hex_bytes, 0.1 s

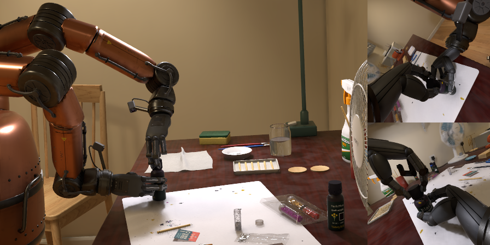R -99 455 1442, 73 26 63, 65 0 -76, 26, tips 13 19 104, 20 58 105, 5 58 105, -8 36 46. L -99 405 1443, 1 100 1, 14 -1 99, 20, tips 14 -23 104, 19 -55 105, 5 -55 105, -9 -36 47. Camera 503, -2 21 98, 100 8 0

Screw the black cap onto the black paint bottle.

800800800800800800DBC8008008008008008008008008008008008008008008007FC802A25F06800800800800800800800800800800800800
